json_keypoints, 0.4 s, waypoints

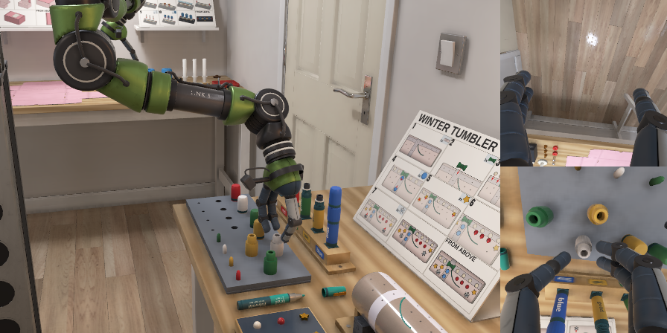R 422 -319 56, -1 4 -100, -17 98 5, 32, tips 0 -25 145, 12 24 146, -12 24 146. L 253 741 238, 0 0 -100, -100 0 0, 126, tips 0 75 145, 12 -74 147, -12 -74 147. Base. Camera 22 -1178 519, 34 88 -33, 93 -36 2
{"right": {"points": [423.4, -324.7, 175.6, 426.9, -344.9, 54.5, 417.9, -293.7, 56.9], "thumb": [0.0, -25.2, 145.3], "index": [11.5, 23.9, 146.5], "middle": [-11.5, 23.9, 146.4]}, "left": {"points": [253.6, 741.2, 358.1, 180.3, 740.9, 238.3, 326.4, 741.0, 238.0], "thumb": [0.0, 75.2, 145.4], "index": [11.5, -74.1, 146.5], "middle": [-11.5, -74.1, 146.5]}, "base": [0.0, 0.0, 0.000]}

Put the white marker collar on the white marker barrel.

{"right": {"points": [423.0, -324.6, 149.4, 426.9, -345.4, 28.4, 418.0, -293.5, 30.7], "thumb": [0.0, -25.3, 145.4], "index": [11.5, 23.6, 146.4], "middle": [-11.5, 23.3, 146.0]}, "left": {"points": [253.1, 741.4, 358.2, 179.9, 741.2, 238.3, 326.0, 741.3, 238.1]}, "base": [0.0, 0.4, 0.000]}
